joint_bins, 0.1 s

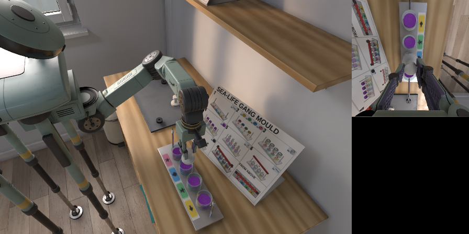R joints -7 116 72 97 61 103 -8, 534 -343 199, -1 1 -100, -100 -2 1, 28. Torso joints 616. Base. Camera 308 -754 853, 27 64 -72, 92 -40 -1

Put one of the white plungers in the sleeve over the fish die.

143 127 136 115 132 127 129 48 128 128 128 128
